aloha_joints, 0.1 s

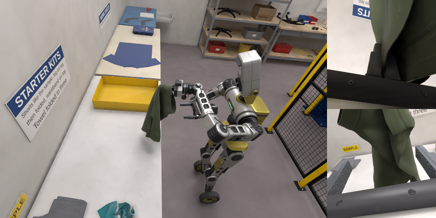R joints 48 6 -72 128 -36 -99 57, 431 27 1191, 100 10 0, 10 -100 0, 110. L joints 108 23 -83 100 30 -71 -104, 590 8 1361, 98 -18 -12, 18 98 0, 4. Torso joints 486. Base. Camera 687 883 2010, -10 -72 -68, -99 4 11
[1.889, 0.400, -1.456, 1.741, 0.530, -1.236, -1.809, 0.03, 0.839, 0.109, -1.250, 2.241, -0.621, -1.728, 0.990, 1.00, 0.486, 0.000, 0.000, 0.000]

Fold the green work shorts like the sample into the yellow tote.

[1.890, 0.400, -1.455, 1.742, 0.527, -1.236, -1.809, 0.04, 0.874, 0.066, -1.262, 2.206, -0.639, -1.744, 0.989, 1.00, 0.486, 0.000, 0.000, 0.000]
